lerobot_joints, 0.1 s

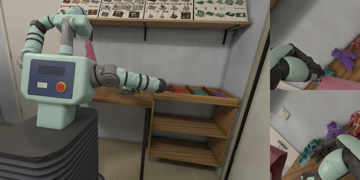R joints 48 77 -51 129 111 16 41, 487 -94 928, 0 100 0, 100 0 0, 32, tips 13 17 104, 18 61 105, 4 61 105. L joints 151 56 -77 93 131 -116 109, 491 49 1236, 18 0 -98, -98 0 -18, 0, tips 11 -38 105, 19 -39 105, 4 -39 105. Torso joints 134. Base. Camera -561 -466 1158, 96 13 -27, 15 -99 6
{"right_j1.pos": 48.2, "right_j2.pos": 77.0, "right_j3.pos": -51.5, "right_j4.pos": 129.1, "right_j5.pos": 111.0, "right_j6.pos": 16.2, "right_j7.pos": 40.8, "right_grip.pos": 39, "right_thumb_x.pos": 12.8, "right_thumb_y.pos": 17.1, "right_thumb_z.pos": 104.3, "right_index_x.pos": 17.7, "right_index_y.pos": 61.2, "right_index_z.pos": 105.5, "right_middle_x.pos": 3.5, "right_middle_y.pos": 61.4, "right_middle_z.pos": 105.3, "left_j1.pos": 151.3, "left_j2.pos": 55.8, "left_j3.pos": -77.3, "left_j4.pos": 93.4, "left_j5.pos": 131.3, "left_j6.pos": -116.0, "left_j7.pos": 109.0, "left_grip.pos": 0, "left_thumb_x.pos": 11.4, "left_thumb_y.pos": -37.6, "left_thumb_z.pos": 105.0, "left_index_x.pos": 18.8, "left_index_y.pos": -39.3, "left_index_z.pos": 104.5, "left_middle_x.pos": 4.3, "left_middle_y.pos": -39.3, "left_middle_z.pos": 105.1, "t1.pos": 134.3, "forward.pos": 0.0, "left.pos": 0.0, "turn_left.pos": 0.0}

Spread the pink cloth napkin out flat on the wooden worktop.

{"right_j1.pos": 53.1, "right_j2.pos": 78.0, "right_j3.pos": -57.9, "right_j4.pos": 131.3, "right_j5.pos": 117.9, "right_j6.pos": 23.4, "right_j7.pos": 31.0, "right_grip.pos": 40, "right_thumb_x.pos": 12.7, "right_thumb_y.pos": 17.3, "right_thumb_z.pos": 104.3, "right_index_x.pos": 17.7, "right_index_y.pos": 61.2, "right_index_z.pos": 105.5, "right_middle_x.pos": 3.5, "right_middle_y.pos": 61.4, "right_middle_z.pos": 105.3, "left_j1.pos": 152.1, "left_j2.pos": 54.8, "left_j3.pos": -79.0, "left_j4.pos": 91.9, "left_j5.pos": 131.4, "left_j6.pos": -116.3, "left_j7.pos": 112.1, "left_grip.pos": 0, "left_thumb_x.pos": 14.9, "left_thumb_y.pos": -57.1, "left_thumb_z.pos": 97.2, "left_index_x.pos": 16.0, "left_index_y.pos": -26.9, "left_index_z.pos": 98.4, "left_middle_x.pos": 4.4, "left_middle_y.pos": -34.1, "left_middle_z.pos": 102.4, "t1.pos": 134.4, "forward.pos": 0.0, "left.pos": 0.0, "turn_left.pos": 0.0}
